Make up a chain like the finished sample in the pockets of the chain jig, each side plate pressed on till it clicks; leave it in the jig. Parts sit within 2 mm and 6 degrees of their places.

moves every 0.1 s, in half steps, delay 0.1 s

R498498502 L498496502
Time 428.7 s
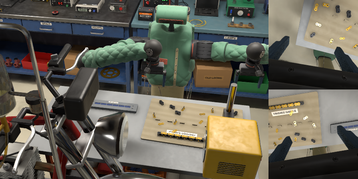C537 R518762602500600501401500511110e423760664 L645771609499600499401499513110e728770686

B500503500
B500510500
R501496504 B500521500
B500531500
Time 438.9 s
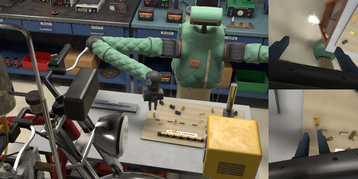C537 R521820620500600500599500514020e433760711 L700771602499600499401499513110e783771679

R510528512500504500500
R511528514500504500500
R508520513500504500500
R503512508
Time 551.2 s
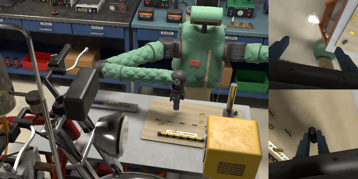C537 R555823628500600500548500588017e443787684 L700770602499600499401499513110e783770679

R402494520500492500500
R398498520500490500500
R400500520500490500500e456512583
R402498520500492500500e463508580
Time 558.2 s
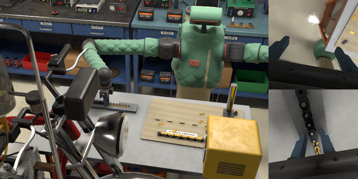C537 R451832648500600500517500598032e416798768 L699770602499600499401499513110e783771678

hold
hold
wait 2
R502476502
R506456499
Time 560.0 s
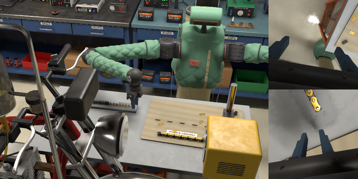C537 R498823630500600500547499588028e421793727 L700771602499600499401499513110e783771678

R593496465498516500500
R595496465498516500500
R593498465500518498500e544490407
R593498465500518498500e549488408
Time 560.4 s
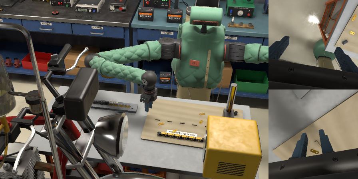C537 R518822622500600500558500582028e429792708 L700771602499600499401499513110e783771678

R593498465500518500500e555490407
R593500465500516500500e557496409
R595498465500516500500
R596496467498518498500
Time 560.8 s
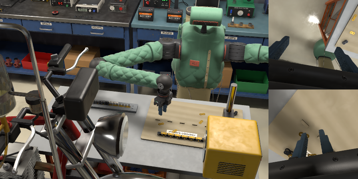C537 R538823614500600501568499574028e439789690 L700771602499600499401499513110e783771679

R594500467498518498500
R593496465498518500500
R593496465500516500500e575490422
R591498465500516498500
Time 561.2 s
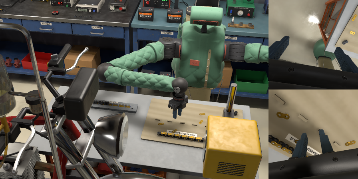C537 R558822606500600500577500564028e453788673 L700771602499600499401499513110e783770679

R595498463498518498500
R595496463498518500500
R593496465500518500500
R591500465500518500500
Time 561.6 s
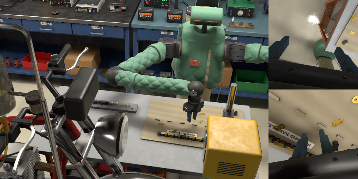C537 R575823599500600500583500555028e468785659 L700771602499600499401499513110e783770679

R582512469498516498500
R569522476498512498500
R546526484500508498500e548510471
R529520491500506500500e535508480
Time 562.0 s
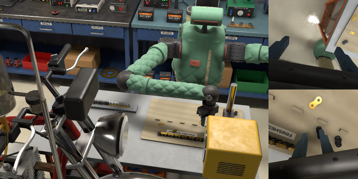C537 R595825592500600500590500544028e483786649 L700771602499600499401499513110e783770679

R513510496
hold
R498498502
hold
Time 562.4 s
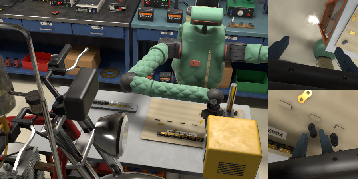C537 R600828590500600500591500542028e487786646 L700771602499600499401499513110e783770678

hold
hold
R496498503
R494498503
hold
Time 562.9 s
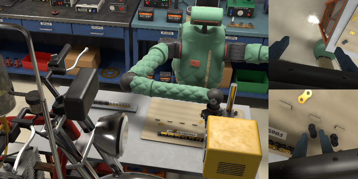C537 R599829590500600500591500542028e487786647 L700771602499600499401499513110e783770679

hold
hold
R498502502
R498506502
R498510502
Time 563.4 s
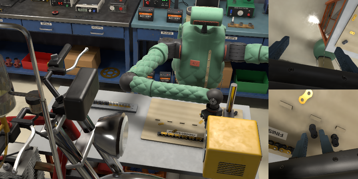C537 R599829590500600500591500542028e487786647 L700771602499600499401499513110e783770679

R498512502498498498500
R498514502
R498514502500498500500
R498510502
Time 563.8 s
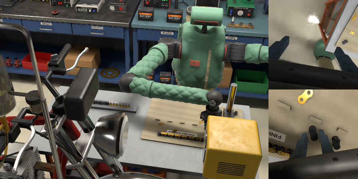C537 R599832590501600499590500543028e486788647 L700771602499600499401499513110e783770678

R498506502
hold
hold
hold
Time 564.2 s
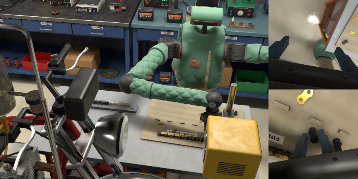C537 R599834590500600500590500543028e486789647 L700771602499600499401499513110e783770679

R498496502500500500472
hold
hold
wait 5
R500478502
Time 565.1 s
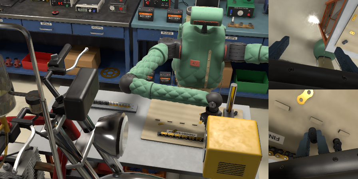C537 R599834590500600500590500543017e486789647 L700771602499600499401499513110e783770679

R496456503
R478434512500494500500
R455430522500488500500
R430450531500484500500
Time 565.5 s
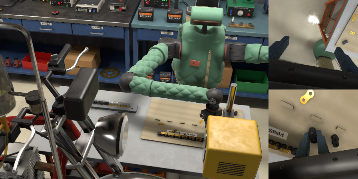C537 R599829590500600500590500543017e485785648 L700771602499600499401499513110e783770678

R415476536500484500500
R405496539500482500500
R405498539500482500500
R410496540502482500500e432510553
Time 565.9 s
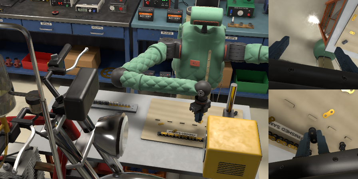C537 R581821597500600499584500555017e471784657 L700770602499600499401499513110e783770678

R410496540502482500500e433508557
R409496538500484500500
R407498537500484500500
R409496537500482500500
